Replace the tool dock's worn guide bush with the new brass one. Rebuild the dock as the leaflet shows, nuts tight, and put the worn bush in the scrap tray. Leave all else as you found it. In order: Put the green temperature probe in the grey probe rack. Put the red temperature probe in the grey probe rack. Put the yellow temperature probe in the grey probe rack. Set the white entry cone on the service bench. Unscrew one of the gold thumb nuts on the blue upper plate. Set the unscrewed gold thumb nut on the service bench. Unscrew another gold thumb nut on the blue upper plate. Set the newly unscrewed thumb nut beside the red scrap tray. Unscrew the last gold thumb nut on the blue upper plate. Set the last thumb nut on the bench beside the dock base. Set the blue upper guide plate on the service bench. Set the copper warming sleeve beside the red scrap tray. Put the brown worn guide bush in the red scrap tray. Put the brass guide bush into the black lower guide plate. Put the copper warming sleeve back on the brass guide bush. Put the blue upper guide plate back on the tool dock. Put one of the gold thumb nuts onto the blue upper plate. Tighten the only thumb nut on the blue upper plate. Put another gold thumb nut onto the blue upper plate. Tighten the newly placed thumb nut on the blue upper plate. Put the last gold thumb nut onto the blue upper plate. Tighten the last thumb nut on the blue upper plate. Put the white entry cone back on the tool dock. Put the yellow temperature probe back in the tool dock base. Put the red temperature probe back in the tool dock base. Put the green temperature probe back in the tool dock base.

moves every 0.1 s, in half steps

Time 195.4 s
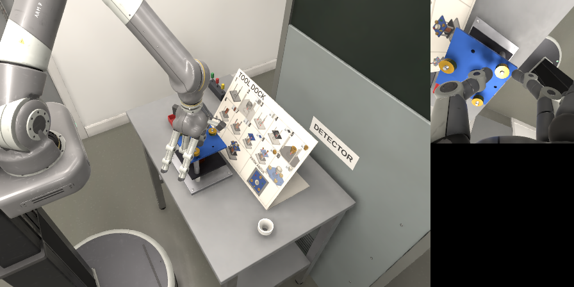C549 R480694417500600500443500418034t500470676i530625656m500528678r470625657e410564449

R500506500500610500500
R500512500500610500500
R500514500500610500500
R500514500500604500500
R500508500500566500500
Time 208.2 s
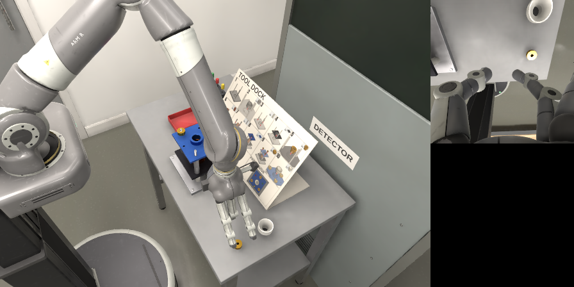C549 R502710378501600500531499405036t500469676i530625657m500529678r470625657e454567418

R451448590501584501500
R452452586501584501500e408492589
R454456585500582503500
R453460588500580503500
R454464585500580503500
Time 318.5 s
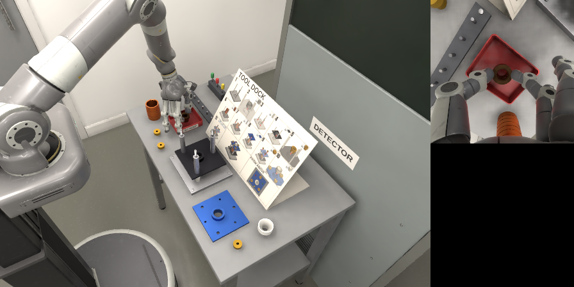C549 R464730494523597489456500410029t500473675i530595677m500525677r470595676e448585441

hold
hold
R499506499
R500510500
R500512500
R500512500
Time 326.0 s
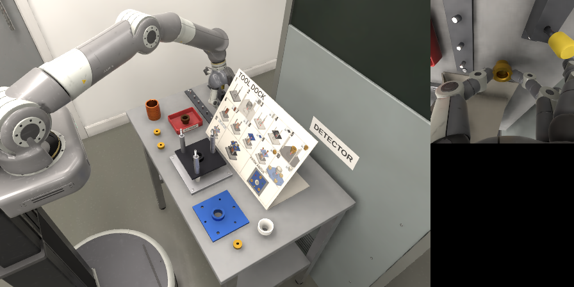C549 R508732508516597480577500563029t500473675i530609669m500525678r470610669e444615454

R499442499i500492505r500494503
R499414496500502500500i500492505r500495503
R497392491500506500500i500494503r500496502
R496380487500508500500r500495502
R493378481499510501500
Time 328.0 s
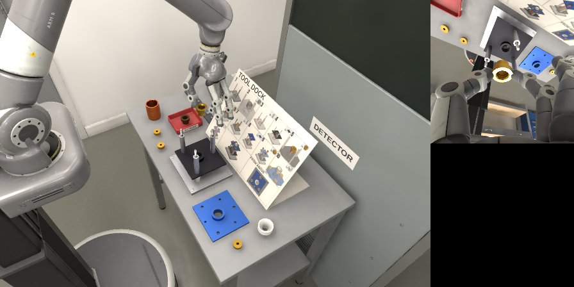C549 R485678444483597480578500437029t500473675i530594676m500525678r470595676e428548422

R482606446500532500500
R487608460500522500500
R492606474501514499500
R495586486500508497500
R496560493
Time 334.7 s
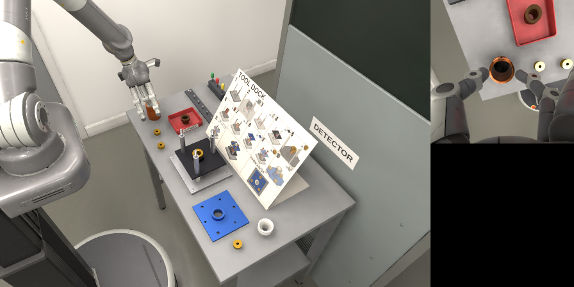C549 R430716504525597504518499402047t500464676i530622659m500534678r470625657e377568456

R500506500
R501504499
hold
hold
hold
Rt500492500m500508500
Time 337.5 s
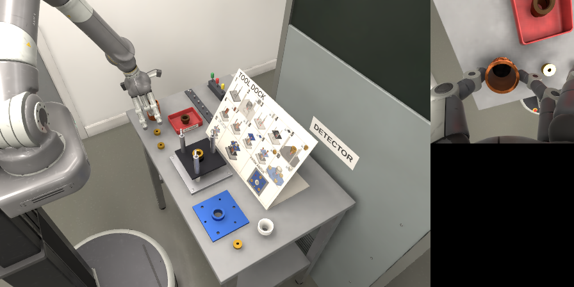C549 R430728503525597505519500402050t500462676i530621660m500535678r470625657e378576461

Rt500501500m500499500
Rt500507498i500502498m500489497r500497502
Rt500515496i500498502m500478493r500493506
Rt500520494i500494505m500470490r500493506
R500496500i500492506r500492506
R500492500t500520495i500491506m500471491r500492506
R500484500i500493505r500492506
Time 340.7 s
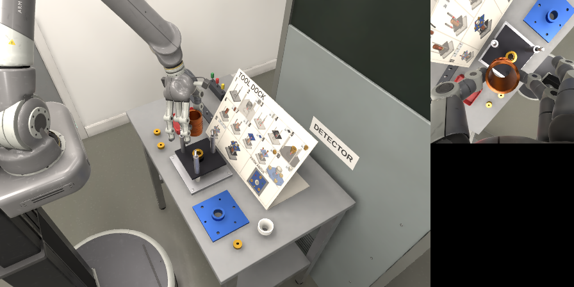C549 R479687441523597489455500411046t500464676i530594676m500534678r470595676e402544431

R510544455499512501500
R507550472499508499500
R502546484
R500536492500502500500
R500524497
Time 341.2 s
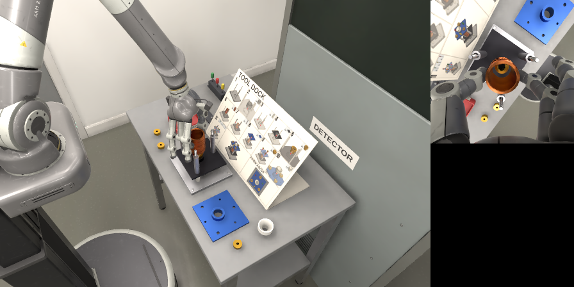C549 R480700434522597487449500414046t500464676i530594676m500534678r470595676e411551436

R499518499
R499510501
R497504500
R500500500
hold
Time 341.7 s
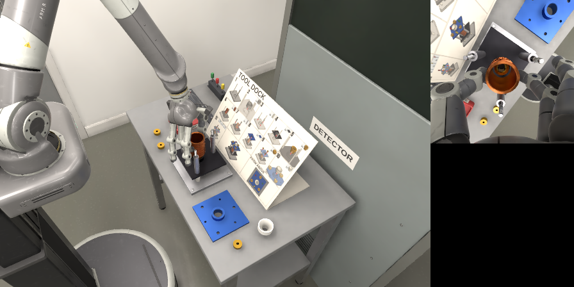C549 R480704434522597487449500414046t500464676i530594676m500534678r470595676e413553438

hold
hold
R499498499
R500502500
R499504501
R499504501
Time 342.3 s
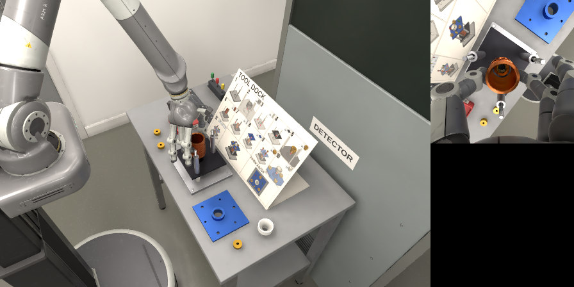C549 R480705434522597487449500414046t500464676i530594676m500534678r470595676e414553438

R499506499
R499510499
R500518500
R500524500
R500524500
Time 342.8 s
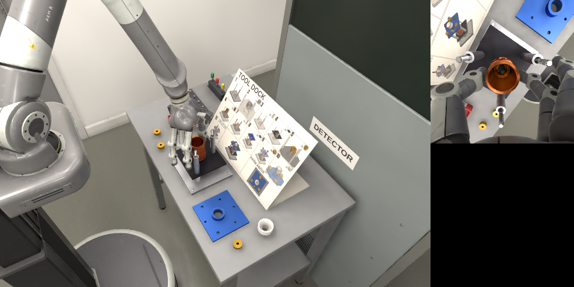C549 R480709434522597487449500414046t500464676i530594676m500534678r470595676e417556440

R500518500
R500508500
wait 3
R499500499t500510498m500484496
Rt500499500m500499500
R499498499t500498500m500501500
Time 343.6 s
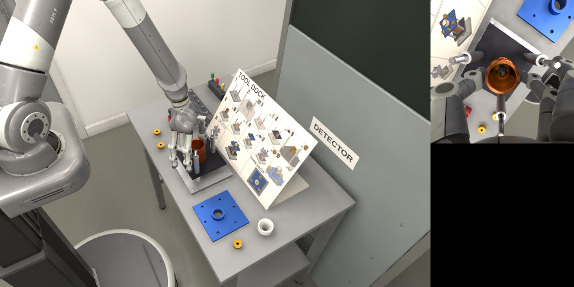C549 R480712434522597487449500414049t500462676i530594676m500535678r470595676e418558441

R500496500t500498500m500503500
R500490500t500497500m500504500
R500478500t500494500i500509496m500507500r500509496
R500460500t500494500i500519490r500517491
R500446497i500518490m500504500r500517490
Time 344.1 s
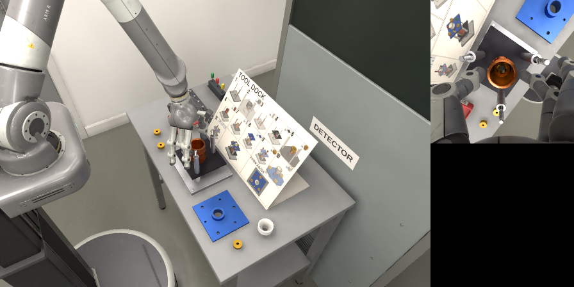C549 R480705434522597487449500414061t500457676i530606670m500542678r470606671e415555439

R496446484501506501500t500498500i500516490r500516489e475462468
R494454464503516506500i500513491r500515489e490464460
R495472436505532509500i500511492e513472455
R496490411508544512500i500507494r500507494e538480453
R503510395512550513500i500503497e558496462
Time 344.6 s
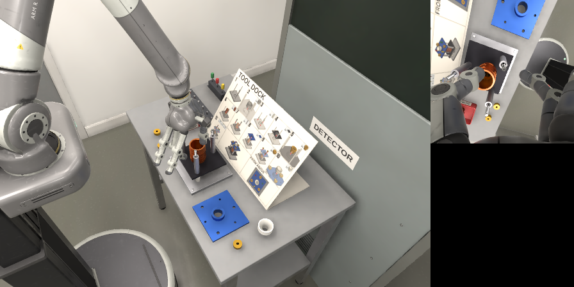C549 R478697418512599488428500431063t500456676i530623659m500542678r470623658e416546428

R515526390514552512500i500502498e571516477
R527540395514552512500i500504496e587536490
R541548404514548509500r500501499e598554496
R552558415513540505500e605562483
R559564425510532502500i500503497e607564465
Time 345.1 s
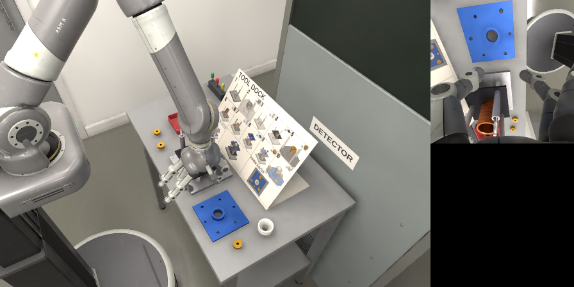C549 R488711391500600498405500469063t500456676i530621660m500542678r470624657e440557423

R560570438507520502500e597566463
R555572456e580566468
R536564477i500503497e557556479
R516548491e534536487
R506530497e519520491
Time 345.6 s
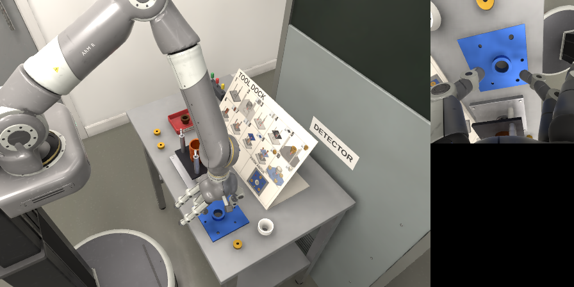C549 R498727383499600500403499475063t500456676i530620661m500542678r470624657e460573417

R503518500i500503497e510510493
R500510500e506506497
R499506501e503500497
Ri500503497
Ri500503497
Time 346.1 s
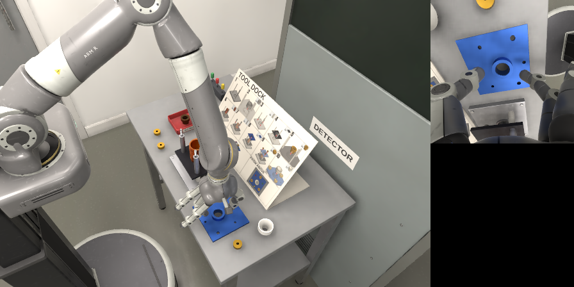C549 R499730383500600500403500474063t500456676i530618663m500542678r470624657e462575416

R500500500500502500500i500506494
hold
hold
R500504500t500504500m500496500
R500512500t500505500m500495500
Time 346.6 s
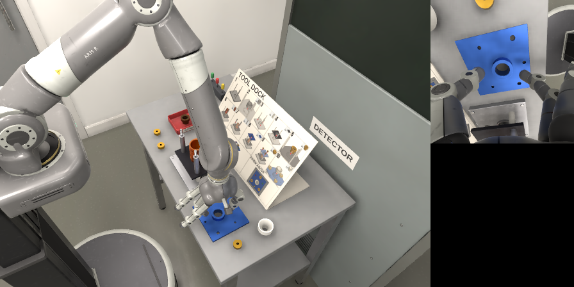C549 R499730383500600500403500475061t500457676i530619662m500541678r470624657e462575416

R500520500
R500524500t500505499i500505496m500493499r500499501
R499520501t500502500i500506495m500498500r500501500
R499512501t500506499i500504497m500491498r500498502
R500506500t500500501i500504497m500502500r500501500
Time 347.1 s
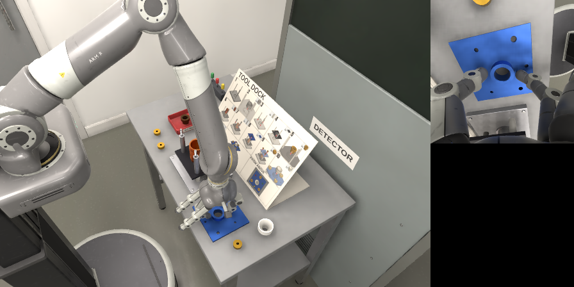C549 R498735383500600500403500475047t500463675i530623659m500533677r470624657e464579415

Rt500499500
hold
Rm500502501
Rt500503501m500497501
Rm500496501
Rt500504500m500495500
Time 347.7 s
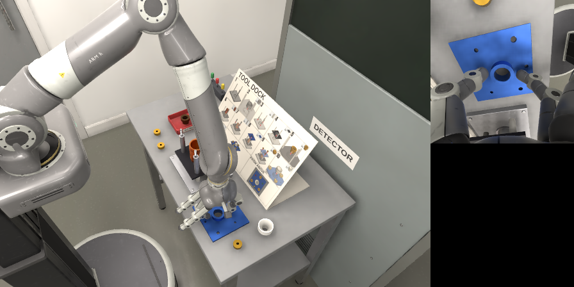C549 R498735383500600500403500475049t500463676i530624658m500536678r470623658e464579415

Rt500505500m500495500
Rt500506500m500495500
Rm500495500
Rt500506500m500495500
Rt500507498i500500499m500490497r500501499
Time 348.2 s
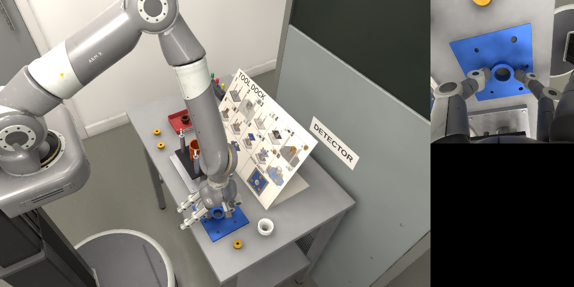C549 R498735383500600500403500475039t500468676i530624658m500531678r470623658e464579415

Rt500520493i500497502m500470489r500498502
Rt500532486i500494505m500452476r500494505
Rt500536483i500493505m500448471r500491507
R500498500t500536484i500494504m500447471r500491507
R500494500i500496503r500493505
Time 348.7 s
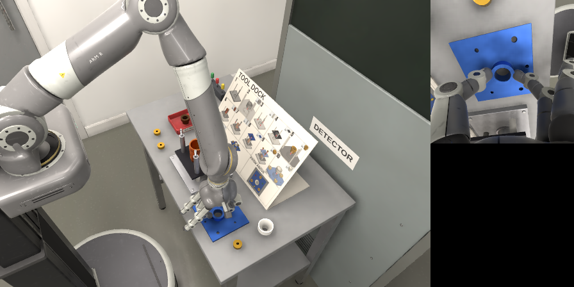C549 R498735383500600500403500475035t500470675i530608670m500529678r470611668e464579415

R500486500i500499501r500497502
R500476500i500501499
R500468500
R499458501
R497446503i500497502r500502499
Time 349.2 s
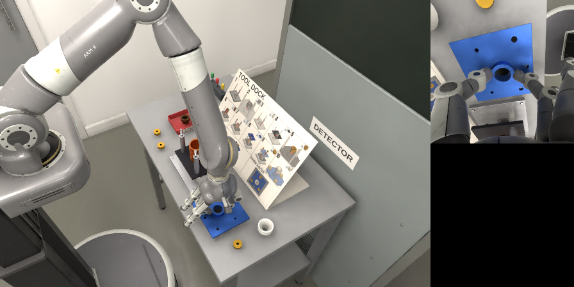C549 R498727383500600500403500475035t500470675i530608670m500529678r470606672e461574416

R497434506i500495503
R497426508
R495422515
R494420520i500498501
R491422525
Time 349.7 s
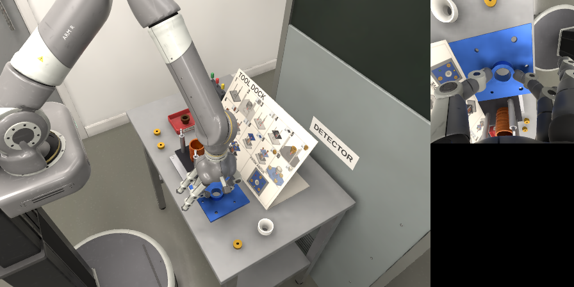C549 R497707387500600500403500475035t500471675i530603673m500529678r470608671e448561420

R489426529i500498501
R488430536
R486432541
R484436548i500498501
R481442553
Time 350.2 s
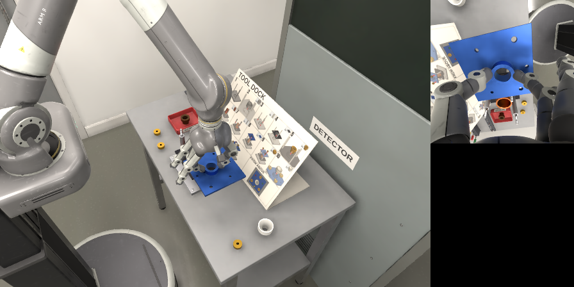C549 R494690397500600500403500475035t500471675i530601674m500529678r470608671e430550423

R480448557
R478454562
R477460566i500498501
R477468569
R475478570
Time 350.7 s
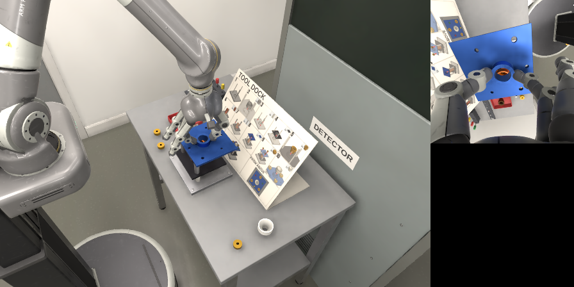C549 R487678416500600500403500475035t500471675i530599675m500529678r470608671e414544427

R472492573
R474502571
R478516562
R484528548e498514521
R492532527e508514517
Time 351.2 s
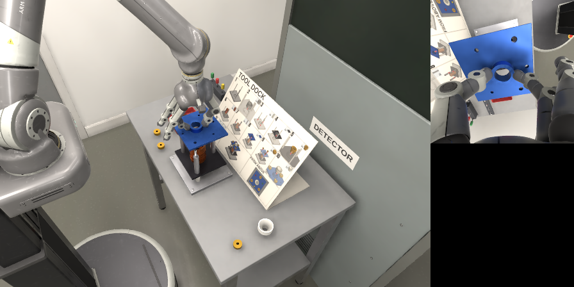C549 R481682432500600500403500475035t500471675i530599675m500529678r470608671e407547433

R495530513e511514514
R498524504e511512509
R499518499e510508505
R499512499e507504502
R500504500
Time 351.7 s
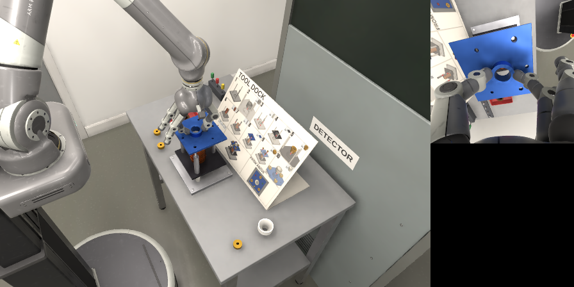C549 R481689433500600500403500475035t500471675i530599675m500529678r470608671e410550436

R500500500
hold
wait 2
R501498499
R501500499
hold
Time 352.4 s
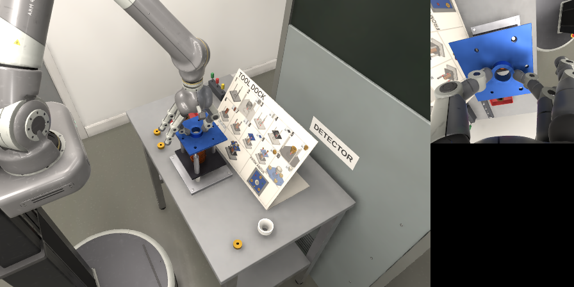C549 R481689433500600500403500475035t500471675i530599675m500529678r470608671e411551436

hold
hold
R499500499
R499504499
R500506500
R500506500
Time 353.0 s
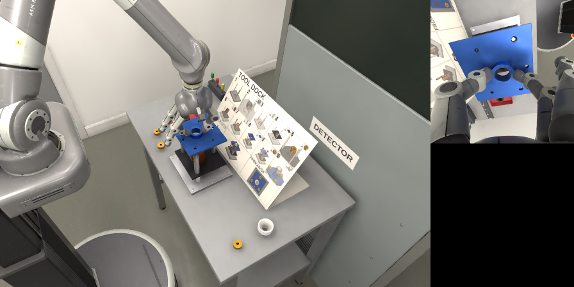C549 R481690433500600500403500475035t500471675i530599675m500529678r470608671e411551437

hold
hold
hold
R500506500
R500518500501500501500
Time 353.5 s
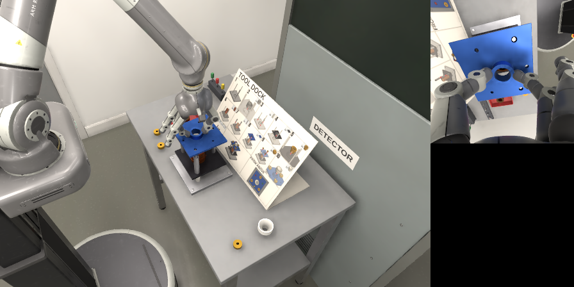C549 R481692433500600500403500475035t500471675i530599675m500529678r470608671e412552437

R501526499
R501526499
R499520499
R497512500
hold
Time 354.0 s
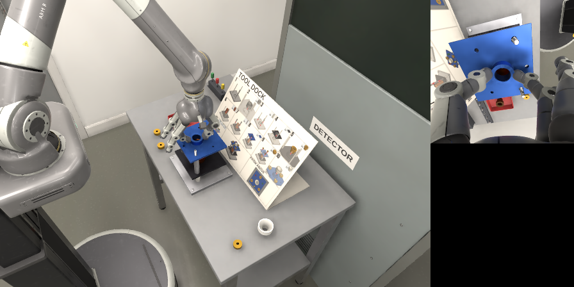C549 R481699433499600500403499475035t500471675i530599675m500529678r470608671e416556440

hold
R500498500
hold
R500500500t500527490m500458481
Rt500509498m500485496
R500498500t500499500m500501500
Rt500498500m500502500
R500496500t500497500m500502500
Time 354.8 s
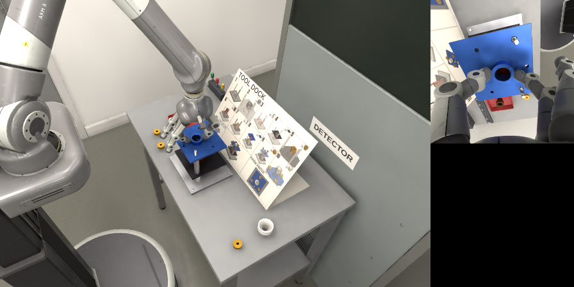C549 R481698433499600501403499475038t500469676i530599675m500531678r470608671e416555440

R499494499t500496500m500503500
R499490499t500493500i500513492m500506500r500508494
R501482499i500519488m500505500
R500474500i500520487m500503500r500508494
R491466505i500514490r500510492
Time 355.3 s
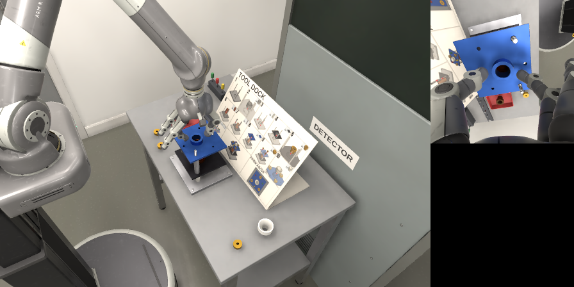C549 R481694433499600501403499475052t500462676i530615665m500537678r470615665e414553438

R481462512500496500500i500509493r500509492
R461474529500492500500i500505495r500508493
R438494542500488500500
R422522551499484499500i500502498
R416542557499484499500
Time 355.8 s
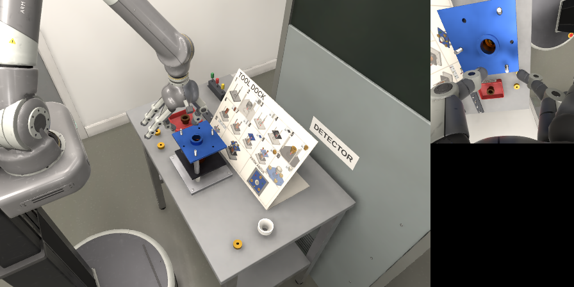C549 R468691442500600501406500467053t500461676i530623658m500537678r470624657e402548437

R419558554499484501500i500501499
R425570551499484501500
R434580546500486500500
R439586541501488499500
R452590531503490500500
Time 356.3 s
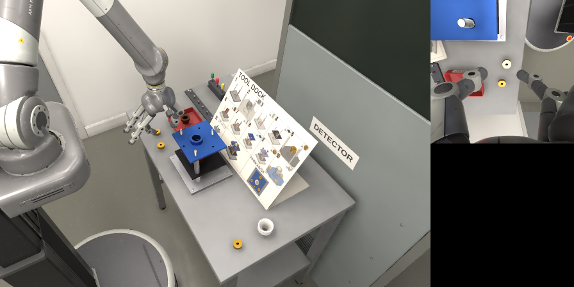C549 R448711456500600499411500454053t500461676i530624657m500537678r470624657e396558448

R465590522501492501500e537550536
R481572512
R493550507
R499532501
R501520499
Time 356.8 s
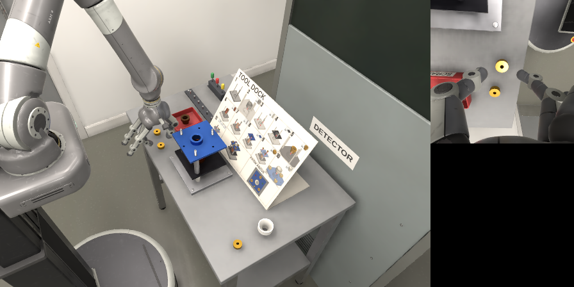C549 R443729459500600499413500451053t500461676i530624657m500537678r470625657e403569455

R500512500
R500506500
hold
hold
R500504500t500504500m500495500
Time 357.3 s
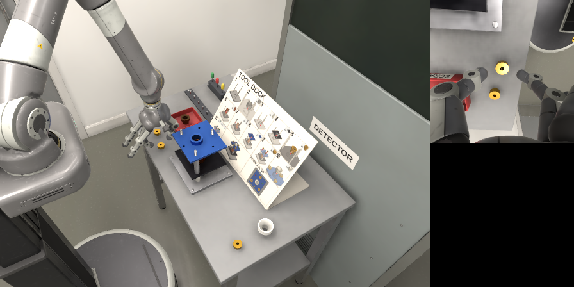C549 R443731459500600500413500451053t500461676i530624657m500537678r470625657e405570455

R500508500t500505500
R501514499m500495500
R501518499t500505500m500495500
R501520499t500503500m500495499
R501520499t500513497i500496504m500480494r500495504
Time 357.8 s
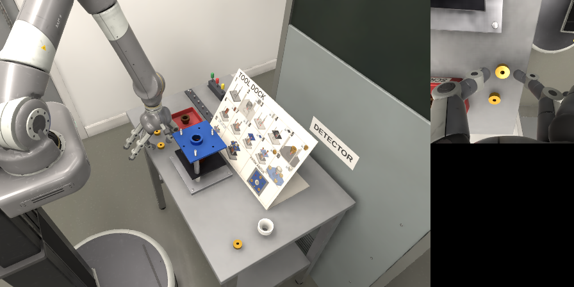C549 R443735459500600500413500451040t500467676i530624657m500530678r470625657e408573457

R500516500t500504499i500500501m500494498r500499500
R500508500t500512497i500495504m500484495r500495504
R500504500t500496501i500501499m500510503r500503498
Rt500495502i500502498m500512504
Rt500493502i500505496m500514504
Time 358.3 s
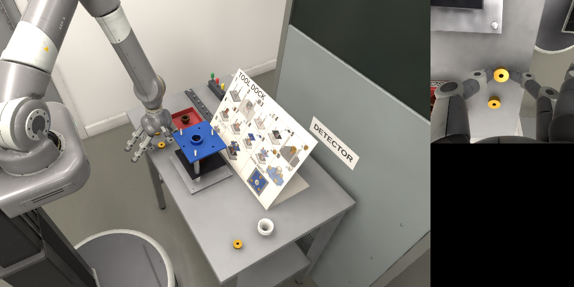C549 R443737459500600500413500451031t500471675i530620661m500526677r470624658e410575457

Rt500497501i500505496m500505501
Rt500503500m500496500
R503500500t500505500
Rm500494500
Rt500505500m500495500
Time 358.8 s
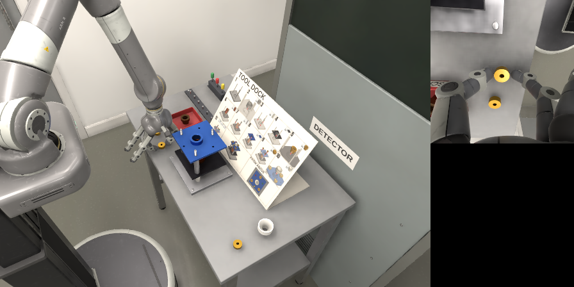C549 R443737459500600500413500451030t500472676i530623659m500526678r470625657e410575457

R500500500t500507498i500501499m500489497
Rt500520493i500498502m500470487r500496503
Rt500529487i500494505m500458477r500492507
Rt500523490i500489508m500468484r500492507
Rt500517494i500490508m500475490r500492506
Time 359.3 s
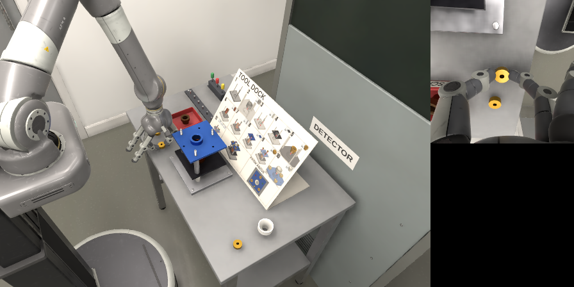C549 R443737459500600500413500451019t500477675i530618663m500520677r470620661e410575457

Rt500510497i500488508m500483494r500492506
R500498500t500507498m500489496r500492506
R500492500t500506498i500498501m500489496r500492505
R500486500t500506498i500504498m500490497r500492505
R500472500i500507496m500491497r500496502
